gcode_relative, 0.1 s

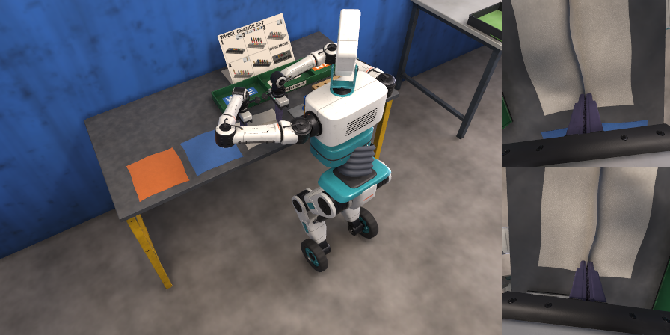R 391 114 835, 1 1 -100, 99 -11 1, 3. L 411 317 834, 1 1 -100, -99 10 -1, 3. Base. Camera -910 978 2264, 58 -30 -76, -54 -84 -8

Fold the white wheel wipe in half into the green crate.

T1 G91 G1 X0.0 Y0.0 Z0.0 A0.0 B0.0 C0.0 S0.0
T2 G91 G1 X0.0 Y0.0 Z0.0 A0.0 B0.0 C0.0 S0.6
